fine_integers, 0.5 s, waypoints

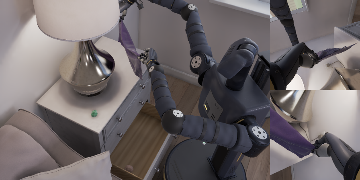R 360 -754 996, 0 -21 -98, 100 4 -1, 0, tips 14 40 125, 26 49 125, 6 50 126, -10 43 56, -22 42 51. L 337 -406 992, 51 -77 -39, 81 58 -8, 0, tips 13 -39 125, 24 -48 125, 6 -49 127, -10 -43 56, -22 -42 51. Camera 692 661 2007, -19 -63 -75, -96 28 1
35965,-75418,99586,20661,21583,-2219,0,1441,4033,12547,2583,4870,12525,593,5047,12564,-1002,4265,5605,-2169,4189,5125,33669,-40579,99238,8845,18329,-6902,0,1289,-3911,12467,2352,-4759,12484,635,-4941,12656,-1006,-4322,5570,-2183,-4161,5094

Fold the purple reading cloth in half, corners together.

34043,-75337,99559,21031,21268,-2268,0,1947,7783,10582,1754,3138,11647,420,3228,11440,-1049,4222,5643,-2103,4107,5188,33991,-40582,99246,8847,18328,-6902,0,1958,-7417,10648,1797,-3102,11699,354,-3021,11465,-1021,-4351,5553,-2144,-4159,5091
